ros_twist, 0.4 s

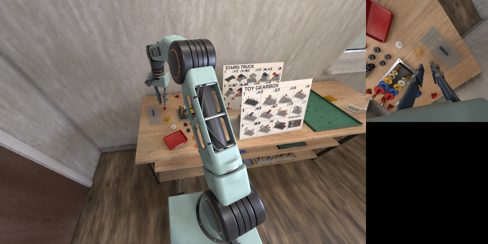R 621 167 119, 0 0 -100, 42 91 0, 22. Base. Head -8 48. Camera -2 124 602, 66 -9 -74, -14 -99 0

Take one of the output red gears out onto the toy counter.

twist: {linear: {x: -0.030, y: -0.121, z: 0.023}, angular: {x: 0.01, y: 0.01, z: -0.67}}
gripper: {position: 0.022}
cmd_vel: {linear: {x: 0.000, y: 0.000}, angular: {z: 0.000}}
head: {pan: 0.00, tilt: 0.00}
